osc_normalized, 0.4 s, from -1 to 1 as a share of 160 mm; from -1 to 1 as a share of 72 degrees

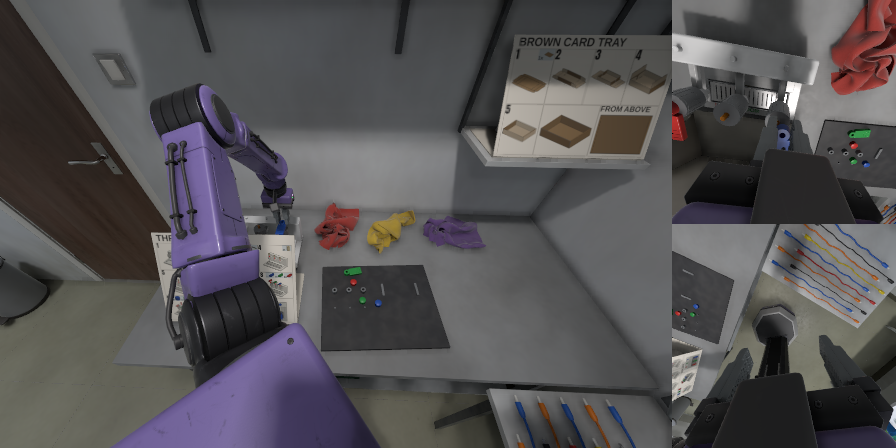R 392 -162 492, 0 0 -100, 0 -100 0, 94. L 313 664 191, 0 0 -100, 76 -64 0, 20. Base. Head 53 45. Camera 99 64 782, 42 56 -71, 80 -60 0

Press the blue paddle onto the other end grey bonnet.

[0.000, 0.000, 0.000, 0.000, 0.000, 0.000, -1.00, -0.021, 0.007, -0.005, -0.002, -0.002, 0.004, 0.75, 0.000, 0.000, 0.000, 0.000, 0.000]
